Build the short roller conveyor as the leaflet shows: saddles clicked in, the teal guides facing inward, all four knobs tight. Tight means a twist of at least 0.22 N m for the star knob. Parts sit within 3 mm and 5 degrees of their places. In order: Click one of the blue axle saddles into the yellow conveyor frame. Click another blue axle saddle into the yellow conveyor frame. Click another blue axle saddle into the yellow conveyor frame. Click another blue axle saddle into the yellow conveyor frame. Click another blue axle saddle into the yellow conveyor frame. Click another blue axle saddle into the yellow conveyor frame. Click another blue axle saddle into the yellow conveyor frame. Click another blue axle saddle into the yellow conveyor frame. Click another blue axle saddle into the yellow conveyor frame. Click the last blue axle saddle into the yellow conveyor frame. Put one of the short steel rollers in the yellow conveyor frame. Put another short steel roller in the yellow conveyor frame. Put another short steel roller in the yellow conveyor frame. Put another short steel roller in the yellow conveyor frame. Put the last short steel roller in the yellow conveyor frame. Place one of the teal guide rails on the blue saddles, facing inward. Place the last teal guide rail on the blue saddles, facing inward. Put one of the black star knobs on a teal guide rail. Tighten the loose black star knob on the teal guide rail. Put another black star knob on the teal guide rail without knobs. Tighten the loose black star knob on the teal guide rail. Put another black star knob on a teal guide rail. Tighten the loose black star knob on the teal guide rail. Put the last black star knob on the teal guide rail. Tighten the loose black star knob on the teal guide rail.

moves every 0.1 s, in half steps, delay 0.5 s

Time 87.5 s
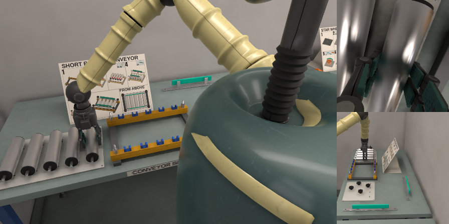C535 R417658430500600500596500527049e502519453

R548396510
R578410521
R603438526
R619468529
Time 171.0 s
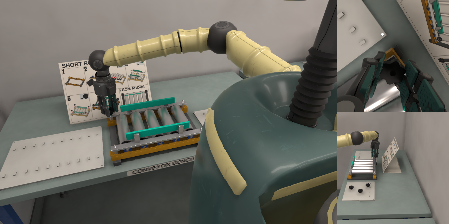C535 R431642463500600500564500577036e550562458

R501500502500606500500e488470485
R501500502501606497500
R501500502501606497500e485470482
R501500502499606498500
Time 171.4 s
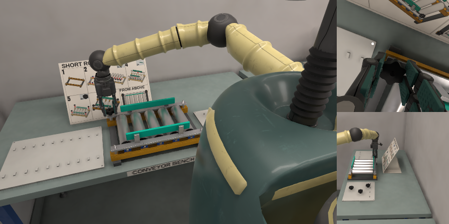C535 R431642463500600500599500516036e547552455

R501500502499602498500e484470480
R501500502501596497500e484472480
R501500502499598498500e489484487
R501500502499604498500e488482485
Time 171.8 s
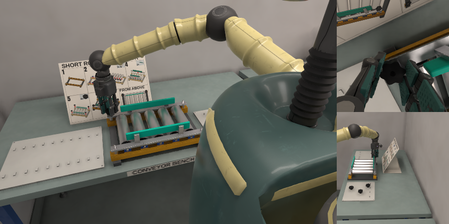C535 R431642463500600500581500441036e545546452

R501500502499608498500
R501500502499610498500e478468474
R501500502499612498500
R501500502500612500500e476468468
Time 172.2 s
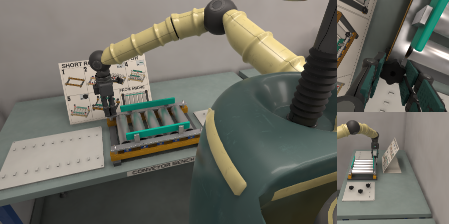C535 R431642463500600500520500402036e543541448

R501500502500610500500
R501500502500610500500
R501500502500612500500e471468462
R501500502500612500500
